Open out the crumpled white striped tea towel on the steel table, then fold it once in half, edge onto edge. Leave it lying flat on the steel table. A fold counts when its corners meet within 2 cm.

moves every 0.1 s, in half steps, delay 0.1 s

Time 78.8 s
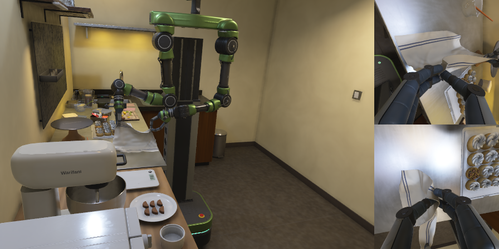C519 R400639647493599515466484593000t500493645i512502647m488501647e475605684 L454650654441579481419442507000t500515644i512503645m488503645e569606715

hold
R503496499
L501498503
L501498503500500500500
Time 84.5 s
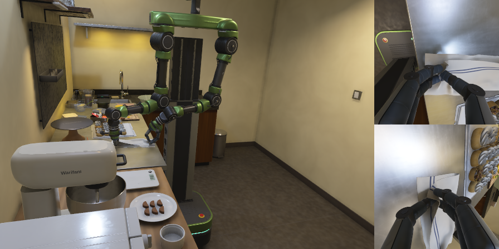C519 R396673643490577563480437575000t500493645i512502647m488501647e462606679 L453672655480598506404481481000t500515644i512503645m488502646e551604703

hold
R501500503
hold
R503498504
R503498504
hold
Rt500519490m500485492
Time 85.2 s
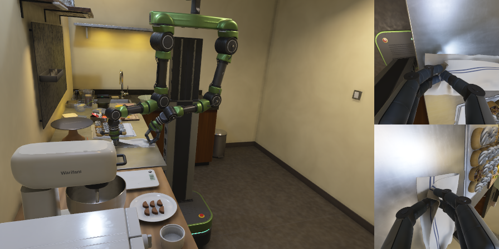C519 R396673643490577563480437575000t500493645i512502647m488501647e462606679 L453672655480598506404481481000t500515644i512503645m488502646e551604703

R500498504504502500500t500512493i500491494m500493495
R499498506508502502500t500498498i500506498m500507498
R499498506512504504500t500488500i500516499m500517500
R499498506511502506500t500485501i500517500m500518501
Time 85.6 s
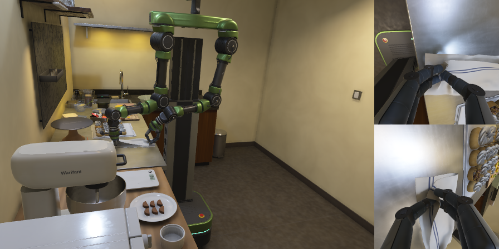C519 R395673644490575566482434573000t500491644i512507646m488507646e461606678 L453672655480598506404481481000t500515644i512503645m488502646e551604703

R495498504511502506500i500515501m500515501
R494498503509502505500t500495500i500506500m500507500
R485498503507502504500t500499500m500502500
R476498503506502501500m500499500
